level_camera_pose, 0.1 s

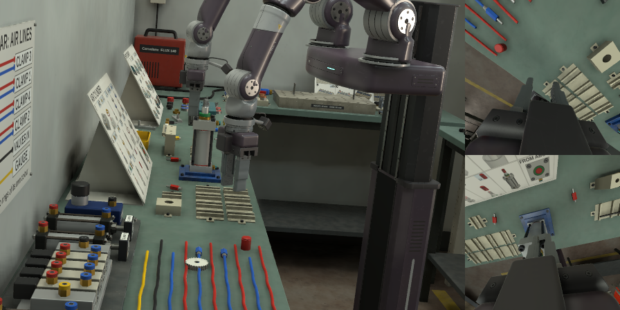R -80 358 2067, 0 100 0, 1 0 100, 12. L 41 432 1595, 0 100 0, -57 0 82, 39. Base. Camera 543, 2 22 97, 100 -9 0
R480590767500600500501500600012 L510608649500600500443500582039 B500500500

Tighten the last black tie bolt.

R480590768500600500547500588000
